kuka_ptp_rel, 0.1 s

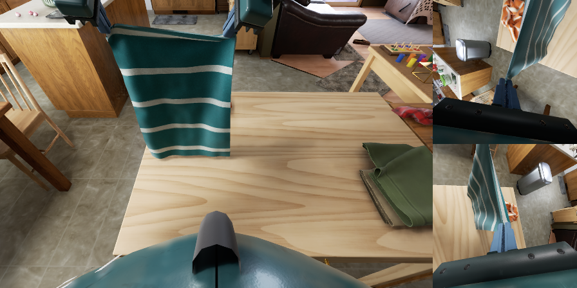R joints 115 27 -97 90 -90 60 -29, 578 -27 1260, 55 34 -76, 81 0 58, 3. L joints 102 43 -76 95 67 -95 -40, 580 234 1267, 58 14 -80, -81 1 -58, 3. Torso joints 495. Base. Head 0 48. Camera 109 0 1421, 67 0 -74, 0 -100 0

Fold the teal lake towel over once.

R: PTP_REL {A1 -0.33, A2 0.49, A3 -0.36, A4 1.76, A5 -0.41, A6 0.04, A7 1.34}
R: GRIP(0.0)
L: PTP_REL {A1 -0.73, A2 0.84, A3 -0.04, A4 1.88, A5 0.25, A6 -0.34, A7 0.97}
L: GRIP(5.9)
